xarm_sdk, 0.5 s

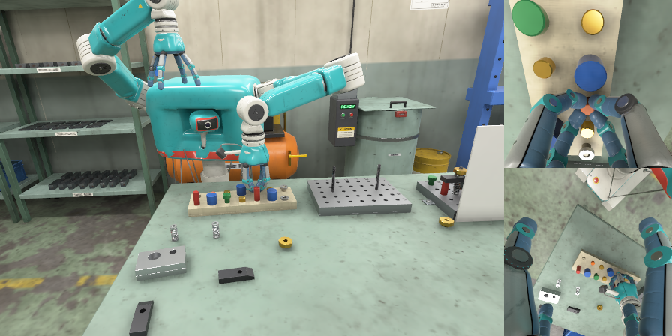R 353 39 322, 0 0 -100, 0 100 0, 126, tips 0 -73 123, 72 0 123, 0 72 123, -72 0 123. L 416 279 42, 0 0 -100, -43 -90 0, 9, tips 0 10 122, 11 0 122, 0 -12 123, -11 0 122. Base. Camera 1156 452 395, -91 -22 -36, -22 97 -4
right.set_servo_cartesian([352.5, 39.2, 321.6, -180.0, -0.1, 180.0])
right.set_gripper_position(850)
right.move_thumb(0.0, -72.5, 123.2)
right.move_index(72.4, 0.0, 123.3)
right.move_middle(0.0, 72.4, 123.3)
right.move_ring(-72.4, 0.0, 123.3)
left.set_servo_cartesian([416.1, 278.8, 41.6, -179.9, 0.0, -25.5])
left.set_gripper_position(62)
left.move_thumb(0.0, 10.3, 122.3)
left.move_index(11.3, 0.0, 122.2)
left.move_middle(0.0, -12.2, 122.7)
left.move_ring(-11.3, 0.0, 122.1)
base.move(0.0, 0.0, 0.0)

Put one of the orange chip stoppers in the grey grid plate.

right.set_servo_cartesian([352.4, 39.2, 321.7, -180.0, 0.0, 180.0])
left.set_servo_cartesian([416.7, 279.7, 70.2, -179.9, 0.0, -25.4])
left.set_gripper_position(0)
left.move_thumb(0.0, -3.0, 114.4)
left.move_index(-8.8, 0.0, 109.2)
left.move_middle(0.0, 10.0, 108.4)
left.move_ring(8.9, 0.0, 109.0)
